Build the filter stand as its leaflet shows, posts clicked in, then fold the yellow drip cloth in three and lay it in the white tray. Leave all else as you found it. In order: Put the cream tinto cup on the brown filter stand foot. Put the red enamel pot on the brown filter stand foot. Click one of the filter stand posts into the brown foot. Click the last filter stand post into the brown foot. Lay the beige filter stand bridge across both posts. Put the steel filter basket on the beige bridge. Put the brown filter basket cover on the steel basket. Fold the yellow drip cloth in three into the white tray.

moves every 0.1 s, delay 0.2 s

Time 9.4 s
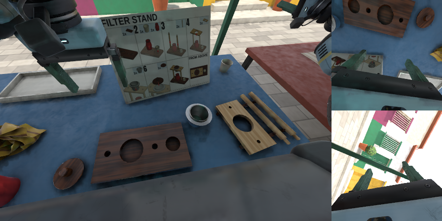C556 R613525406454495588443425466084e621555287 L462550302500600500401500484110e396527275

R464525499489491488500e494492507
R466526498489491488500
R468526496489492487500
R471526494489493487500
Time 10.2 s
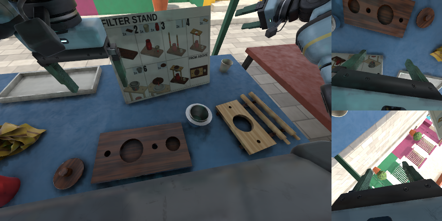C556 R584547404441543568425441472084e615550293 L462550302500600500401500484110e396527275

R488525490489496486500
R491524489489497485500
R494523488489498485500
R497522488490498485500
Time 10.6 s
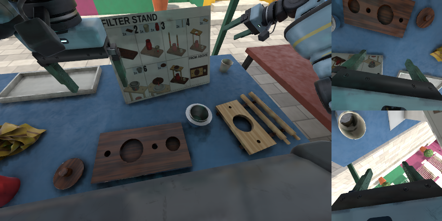C556 R578558399448565555415454475084e612547296 L462550302500600500401500484110e397527275

R500520488490499485500
R503518487490499484500
R506517487490500484500
R508515488491501484500e495490504
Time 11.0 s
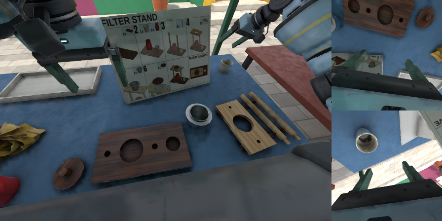C556 R577567394464583543407471479084e609545297 L462550302500600500401500484110e396527275

R509512488491501484500e494492503
R511509488492501485500e494494504
R509507491494502489500
R506504495496502493500
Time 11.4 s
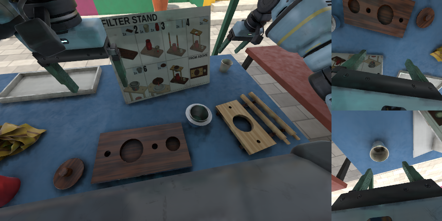C556 R580573388486594531402491483084e606542299 L462550302500600500401500484110e396527275

R503503497
R500501499499500499500
hold
R500500500
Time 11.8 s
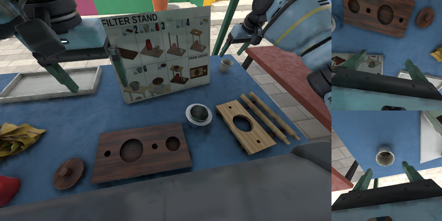C556 R583575386496596526401500485084e605541300 L462550302500600500401500484110e396528275

hold
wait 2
R500509500
R500518499
R501522499500499499500
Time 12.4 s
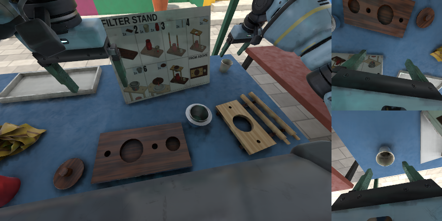C556 R583575386496597526401500485084e605541300 L462550302500600500401500484110e396528275

R501521499
R501519499500500500500
R501515500
R501508500
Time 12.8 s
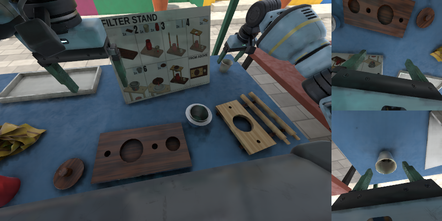C556 R583584386496597526401501484084e606545299 L462550302500600500401500484110e396528275

R500503500
hold
R500500500500500500460
R500500500500500500460
R500500500500500500460
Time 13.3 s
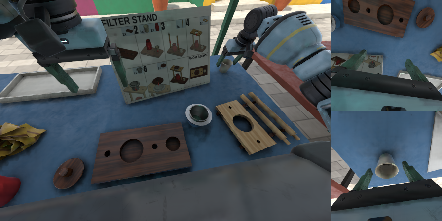C556 R583588386496597526401500484084e607548299 L462550302500600500401500484110e396528275

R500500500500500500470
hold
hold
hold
